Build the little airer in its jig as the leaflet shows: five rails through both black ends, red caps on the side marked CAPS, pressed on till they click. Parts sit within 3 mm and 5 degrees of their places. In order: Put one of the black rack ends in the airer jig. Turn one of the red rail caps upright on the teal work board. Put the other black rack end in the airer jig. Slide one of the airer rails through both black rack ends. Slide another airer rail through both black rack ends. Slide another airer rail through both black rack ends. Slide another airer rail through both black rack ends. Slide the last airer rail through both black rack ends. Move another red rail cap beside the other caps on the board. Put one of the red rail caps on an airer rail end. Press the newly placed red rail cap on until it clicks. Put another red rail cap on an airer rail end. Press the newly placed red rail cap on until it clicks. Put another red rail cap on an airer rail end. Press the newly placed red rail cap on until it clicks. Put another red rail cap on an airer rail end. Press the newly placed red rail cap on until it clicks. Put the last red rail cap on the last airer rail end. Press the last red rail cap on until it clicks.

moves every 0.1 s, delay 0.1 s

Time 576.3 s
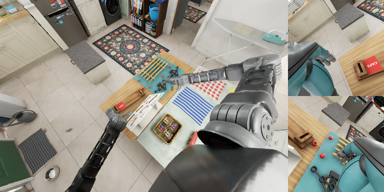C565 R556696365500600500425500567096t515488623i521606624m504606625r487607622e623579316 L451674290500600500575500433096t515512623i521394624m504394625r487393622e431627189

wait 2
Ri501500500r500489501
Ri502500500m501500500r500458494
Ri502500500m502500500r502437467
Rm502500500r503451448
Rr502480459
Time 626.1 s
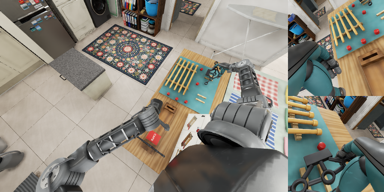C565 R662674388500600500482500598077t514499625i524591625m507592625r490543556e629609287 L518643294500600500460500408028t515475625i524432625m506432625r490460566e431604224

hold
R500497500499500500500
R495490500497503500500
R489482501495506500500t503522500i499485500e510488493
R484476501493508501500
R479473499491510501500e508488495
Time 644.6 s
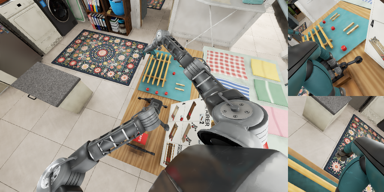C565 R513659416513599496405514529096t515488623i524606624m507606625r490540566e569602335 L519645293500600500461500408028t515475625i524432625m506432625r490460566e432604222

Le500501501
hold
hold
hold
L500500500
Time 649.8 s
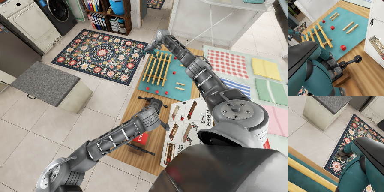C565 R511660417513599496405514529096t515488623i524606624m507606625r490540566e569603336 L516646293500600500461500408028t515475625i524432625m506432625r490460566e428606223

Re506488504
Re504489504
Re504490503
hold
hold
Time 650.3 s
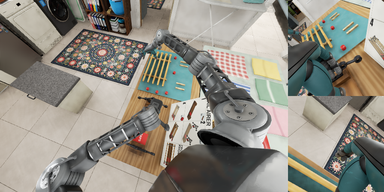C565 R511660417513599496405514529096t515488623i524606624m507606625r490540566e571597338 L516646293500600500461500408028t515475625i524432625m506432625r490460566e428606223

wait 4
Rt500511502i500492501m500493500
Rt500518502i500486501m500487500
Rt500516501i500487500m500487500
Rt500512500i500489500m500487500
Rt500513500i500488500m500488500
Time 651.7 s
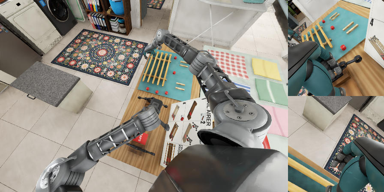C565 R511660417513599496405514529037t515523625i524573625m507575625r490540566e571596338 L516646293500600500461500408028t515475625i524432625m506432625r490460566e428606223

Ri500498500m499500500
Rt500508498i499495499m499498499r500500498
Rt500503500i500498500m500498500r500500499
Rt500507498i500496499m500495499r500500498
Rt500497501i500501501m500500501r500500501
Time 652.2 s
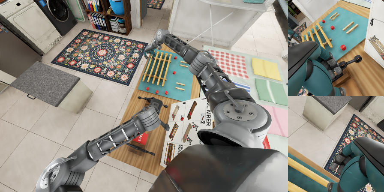C565 R511660417513599496405514529024t515528624i523567625m506569625r490540565e571596338 L516646293500600500461500408028t515475625i524432625m506432625r490460566e428606223

hold
R500502500
R498512501i500501500
R497522501
R498526500
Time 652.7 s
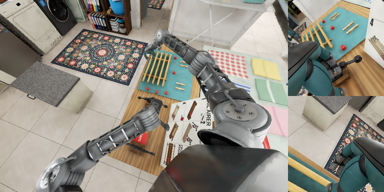C565 R511662417513599496405514529027t515526625i523568626m506568626r490540566e570597338 L516646293500600500461500408028t515475625i524432625m506432625r490460566e428606223

R500525500
R502522499
R502517499
R501510500
hold
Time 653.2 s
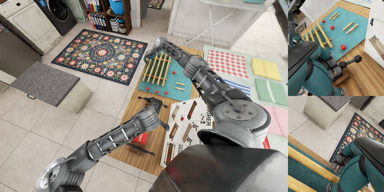C565 R511675417513599496405514529028t515526625i523569626m506568626r490540566e564601337 L516646293500600500461500408028t515475625i524432625m506432625r490460566e428606223

R500500500
hold
Rt500507500i500493500m500493500 L499500500500499500500
Rt500504499i500497499m500498499 L496501502499495498500
Rt501513497i499493498m500494498r500500498 L492501504498490497500
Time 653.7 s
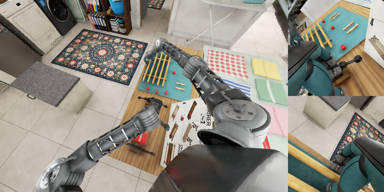C565 R511675417513599496405514529025t515527625i524567626m506567626r490540566e564602337 L516646293500600500461500408028t515475625i524432625m506432625r490460566e428606223

Rt500504500i500494500m500495500r499500500 L487502507496483495500
Ri501497501m500496501r500500501 L483503509495478493500
Rt500499500i500501500m500501500r500500501 L481505510495476493500
R500499500t501512496i499497498m500497498r500500498 L480504510495475493500
R500492500t502522491i498491496m500491495r500500497 L481504510495475493500
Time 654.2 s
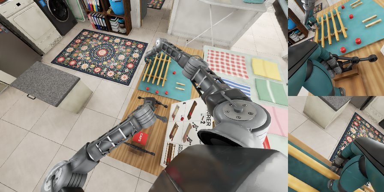C565 R511675417513599496405514529013t515533624i524561626m506561625r490540566e564602337 L509647297511599495493496400028t515475625i524432625m506432625r490460566e429611220

R500483498500500499500t503524489i498488495m500488494r500500497e513492504 L480504510495475493500
R499475486498501495500t503522490i498487495r500500497 L481503510495475492500e503507497
R498471472497502490500t502522490i498486495m499487494r500500497 L481504510495475492500
R497475460496503489500r500500497 L480503510495476493500
R497483454496503490500r500501497 L480503510495476493500
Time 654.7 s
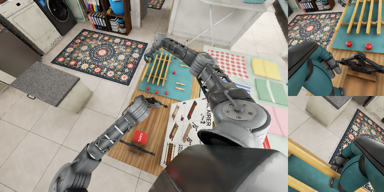C565 R510665411521598494407522530008t516537623i523561625m507561624r490540561e574597337 L499649302529596495538483409028t515475625i524432625m506432625r490460566e431616217

R498496456497502493500 L480503509495475493500
R499508461m499488495r500501497 L480504508495475493500
R499513468499500499500 L480504508495475493500e506504501
R499511476 L481506509495476493500e506503502
R498506488r500501499 L483513508496480494500
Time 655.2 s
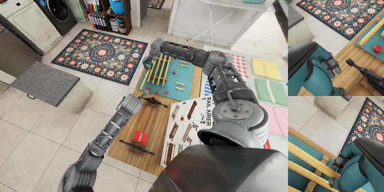C565 R510664389531594489411533532008t516537623i523561625m506560624r490542557e587593335 L488651308543590503571468438028t515475625i524432625m506432625r490460566e434620217

L487520505497484495500
L493523502498491498500
L498521501499497500500
L500513501
hold
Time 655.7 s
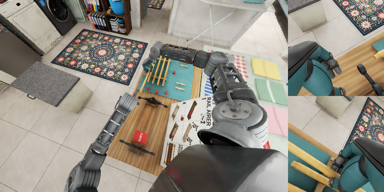C565 R509666385531594489411533532008t516537623i523561625m506560624r490542556e588593335 L483660310548587509581459459028t515475625i524432625m506432625r490460566e438623216

R500500500 L500500500
hold
R500501499
R499505495499499500500
R499509490
R497510487498499501500
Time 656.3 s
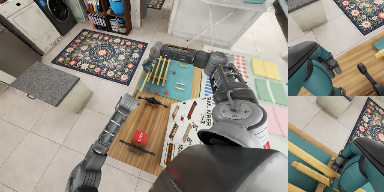C565 R509667385531594489411533531008t516537623i523561625m506560624r490542556e588594335 L483661310548587509582459459028t515475625i524432625m506432625r490460566e438624215

R497508487
R497505488
R497502490
R498500494
hold
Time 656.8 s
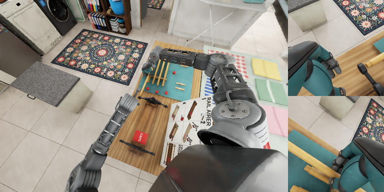C565 R508670378530594487410533530008t516537623i523561625m506560624r490542556e590594334 L483661310548587509582459459028t515475625i524432625m506432625r490460566e438624215

hold
L501500499502499505500
L502501498503497511500
L503502496504495518500
L503503496505494522500e504490514
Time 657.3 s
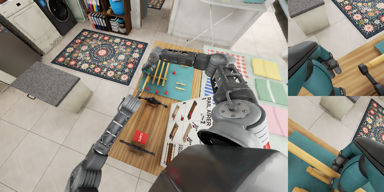C565 R508670377530594487410533530008t516537623i523561625m506560624r490542556e590594334 L483662310541591512585467459028t515475625i524432625m506432625r490460566e438624216

L503504496505494524500e506488517
L502504496505494524500e511492517
L502503497504495519500
L501502498503497513500
L500501499
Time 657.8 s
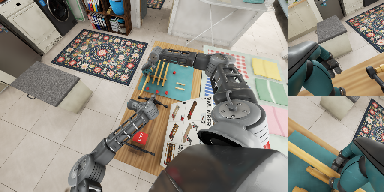C565 R508670377530594487410533530008t516537623i523561625m506560624r490542556e590594334 L482664308500597523594508468028t515475625i524432625m506432625r490460566e443620224

hold
L500500500500500500500
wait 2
R500499499
R500499498
R499499495
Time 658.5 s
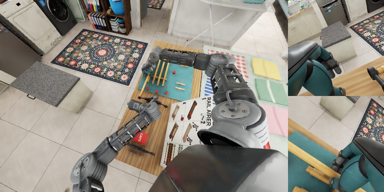C565 R508670377530594487410533530008t516537623i523561625m506560624r490542556e590594334 L482664308494597524594514469028t515475625i524432625m506432625r490460566e444619225

R497500492t501523490i499487496r500501500
R497501493
R498502495
R500499497
R501497499
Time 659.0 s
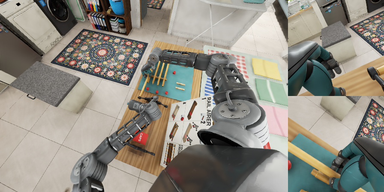C565 R507670374530594487410533530008t516537623i524561625m506561625r490543556e591594334 L482664308494597524594513469028t515475625i524432625m506432625r490460566e444619225

R500499500
R498503500
R499501499
R500498498
R499498497
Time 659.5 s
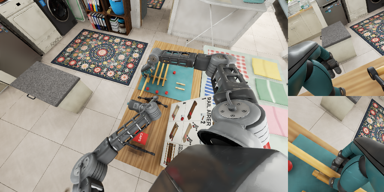C565 R506670374530594487410533530008t516537623i524561625m506561625r490543556e591594334 L482664308494597524594513469028t515475625i524432625m506432625r490460566e444619225

R498500496
R498501497
hold
hold
hold
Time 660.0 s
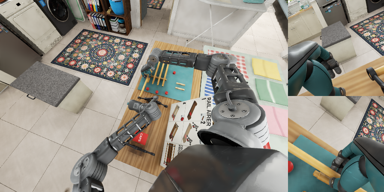C565 R506670373530594487410533530008t515537623i524561625m506561625r490543556e591594333 L482664308494597524594513469028t515475625i524432625m506432625r490460566e444619224

R499501499
R500501501
R500500501
R500498501
hold
hold
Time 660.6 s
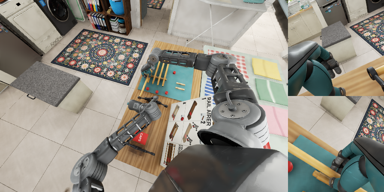C565 R506670374530594487410533530008t515537623i524561625m506561625r490543556e591594334 L482664308494597524594513469028t515475625i524432625m506432625r490460566e444619225

hold
R499500501
R498500502
R498499501
hold
R500500500
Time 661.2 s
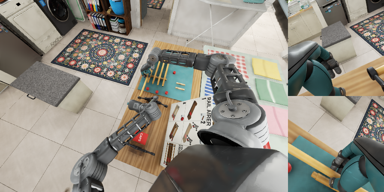C565 R505669374530594487410533530008t515537623i524560625m506561625r490543556e590594334 L482664308494597524594513469028t515475625i524432625m506432625r490460566e444619225

hold
R500500501
R502500504t503523490
R503500507
R503500509
R503500508
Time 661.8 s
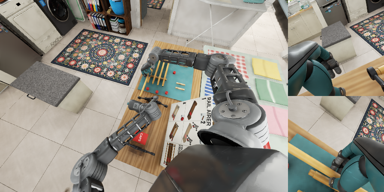C565 R506670376530594487410533530008t516537623i524560625m506561625r490543556e590595334 L482664308494597524594513469028t515475625i524432625m506432625r490460566e444619225

R502500505
hold
hold
hold
L500499501499501495500
L499498502497503489500
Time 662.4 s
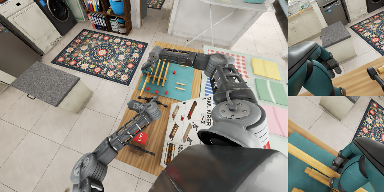C565 R507670378530594487410533530008t516537623i524560625m506561625r490543556e589595334 L482664308494597524594513469028t515475625i524432625m506432625r490460566e444619225

L497498503496504482500e485499490
L497498504495505478500e479493491
L497496505495506476500e480494490
L498496506495506476500
L499497504496505481500
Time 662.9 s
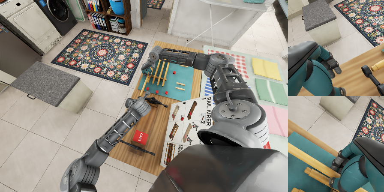C565 R507670378530594487410533530008t516537623i524560625m506561625r490543556e589595334 L483663310528595516590480462028t515475625i524432625m506432625r490460566e436618220

L499499503497504487500
L500499502499502493500
hold
hold
hold
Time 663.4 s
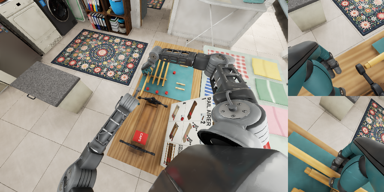C565 R507670378530594487410533530008t516537623i524560625m506561625r490543556e589595334 L483661311548587510581459458028t515475625i524432625m506432625r490460566e434620217

R499499499
R498499497
R497499495
R497499494
R498499494
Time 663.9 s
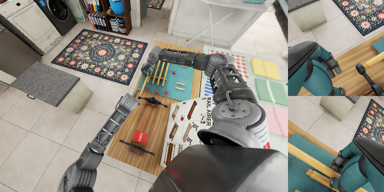C565 R506669376530594487410533530008t516537623i524560625m506561625r490543556e589595334 L483661311548587510581460458028t515475625i524432625m506432625r490460566e434620217

R498500494
hold
hold
hold
R499500498
R498500497
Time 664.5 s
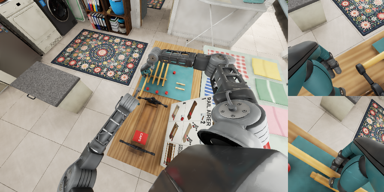C565 R505669375530594487410533530008t516537623i524560625m506561625r490543556e590595334 L483661311548587510581460458028t515475625i524432625m506432625r490460566e434620217

R499500496
R499500496
R499500496
R499500496
R499499498
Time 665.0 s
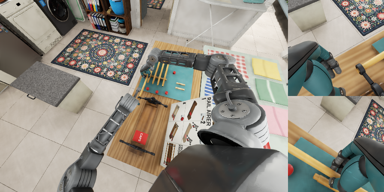C565 R505669373530594487410533530008t516537623i524560625m506561625r490543556e590595334 L483661311548587510581460458028t515475625i524432625m506432625r490460566e434620217

hold
hold
R500500500t504523490i498487495
R500500498 L500500500499500501500
R498500491e501496501 L500500499499500505500
R495501482 L501501499499499510500
